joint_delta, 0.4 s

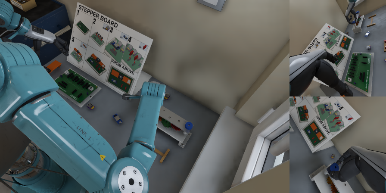R joints -37 54 24 114 54 -46 5, 333 -466 117, 0 0 -100, 100 4 0, 13, tips 16 27 125, 15 67 125, 7 44 70. L joints 39 20 -59 119 33 -80 18, 367 -15 180, 0 0 -100, -59 80 0, 96, tips 15 12 123, 21 -106 124, 4 -106 125. Torso joints 405. Base. Camera -119 -539 786, 57 12 -81, 31 -95 7

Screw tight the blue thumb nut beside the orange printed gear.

R500500500501499499501503t487499500i513500500m500500499 B500500500
